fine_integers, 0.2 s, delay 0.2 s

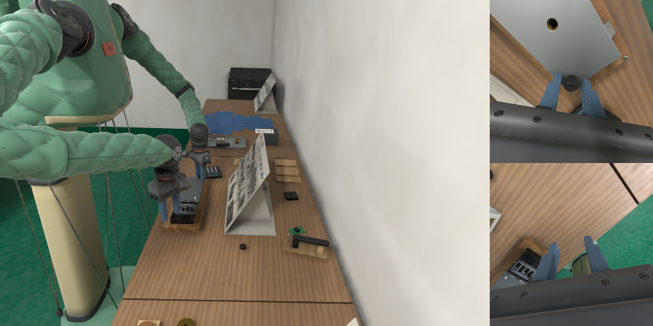R 396 -359 184, 0 0 -100, -54 -84 0, 40. L 423 131 61, 0 0 -100, -62 79 0, 31. Base. Camera 603 -1183 745, 1 91 -42, 100 0 3
39557,-35916,18395,30113,-8907,45,4007,42339,13118,6103,-10268,29687,37,3129,0,0,0

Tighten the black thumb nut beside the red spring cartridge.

39570,-35901,18413,30117,-8909,47,4007,42432,13130,6108,-10268,29688,57,90,-2,-9,-2
